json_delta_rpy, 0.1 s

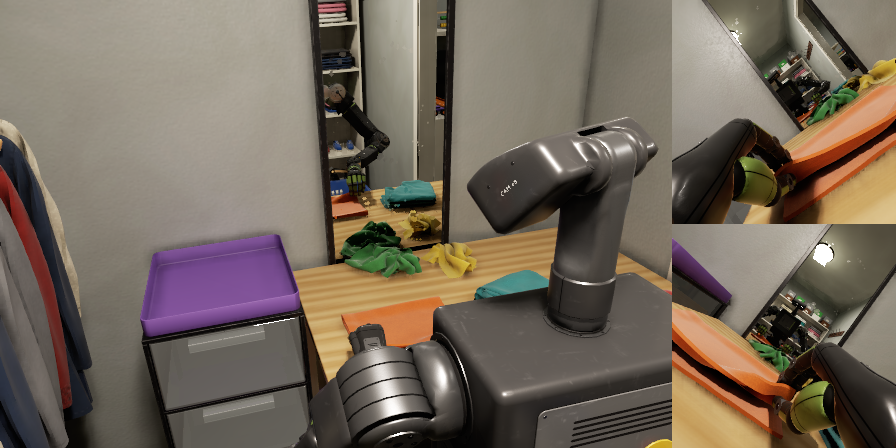R 578 -136 833, 70 18 -70, 68 17 72, 2, tips 16 42 122, 21 59 125, 4 57 124, -13 54 121, -28 56 109. L 561 94 836, 71 -7 -70, -69 7 -72, 1, tips 15 -40 124, 22 -56 126, 4 -56 126, -13 -50 122, -27 -52 109. Base. Camera -396 346 1580, 90 -17 -40, -22 -97 -6

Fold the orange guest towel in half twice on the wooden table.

{"right": {"position": {"x": -0.2, "y": 0.0, "z": -2.2}, "grip": 0.00}, "left": {"position": {"x": -0.3, "y": 0.0, "z": -3.0}, "grip": 0.00}}
